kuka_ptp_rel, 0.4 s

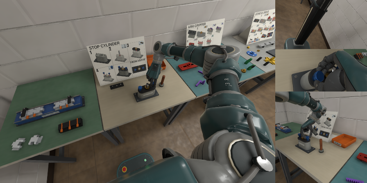R joints 83 48 -105 63 126 -92 -128, 512 -291 119, -1 0 -100, -73 68 1, 19, tips 15 30 124, 24 64 125, 6 63 125, -9 40 58, -21 40 53. Torso joints 810. Base. Head -20 55. Camera 123 -30 671, 54 -19 -82, -34 -94 0

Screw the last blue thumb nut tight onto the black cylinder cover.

PTP_REL {A1 0.20, A2 13.89, A3 -0.69, A4 16.14, A5 3.19, A6 29.11, A7 36.63}
GRIP(4.0)
SET_thumb({thumb_x 0.5, thumb_y 1.0, thumb_z -0.5})
SET_index({index_x 0.1, index_y -1.3, index_z -0.1})
SET_middle({middle_x 0.1, middle_y -1.0, middle_z -0.5})
SET_ring({ring_x -0.8, ring_y 1.3, ring_z -1.6})
SET_little({little_x -0.4, little_y 1.0, little_z -0.9})
SET_torso({t1 1.9})
